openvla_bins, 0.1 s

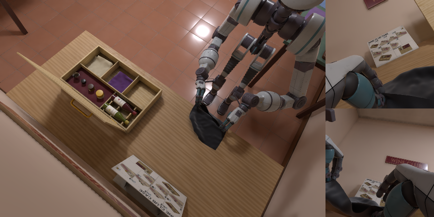R 262 -44 1524, -17 98 2, -21 -1 -98, 36, tips 21 30 154, 30 86 154, 6 86 154. L 402 123 1428, -46 63 63, 43 -46 78, 0, tips 22 -51 152, 30 -69 154, 6 -71 153. Base. Camera 2197, 8 -40 -91

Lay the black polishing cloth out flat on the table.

128 128 129 128 128 128 70 128 128 128 128 125 128 128 126 128 128 128 128 128 128 128 1 128 128 128 128 128 128 128 128 128 128 128 128
